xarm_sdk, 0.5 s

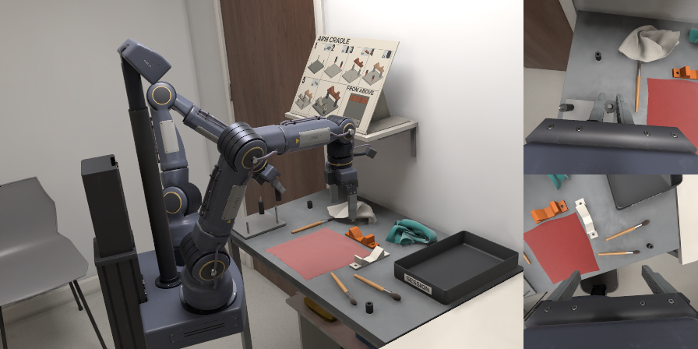R 462 -188 242, 0 0 -100, 0 -100 0, 110. L 415 269 138, 53 14 -84, 26 -97 0, 19. Base. Camera -104 -1548 913, 23 91 -35, 95 -28 -11
right.set_servo_cartesian([462.3, -188.2, 242.4, -180.0, 0.2, 0.0])
right.set_gripper_position(850)
left.set_servo_cartesian([415.4, 268.7, 138.1, 179.8, -33.1, 15.0])
left.set_gripper_position(144)
base.move(0.0, 0.0, 0.0)

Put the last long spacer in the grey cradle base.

right.set_servo_cartesian([462.5, -188.2, 242.4, -180.0, 0.1, 0.0])
left.set_servo_cartesian([400.1, 266.0, 136.3, 179.9, -33.0, 15.0])
left.set_gripper_position(81)
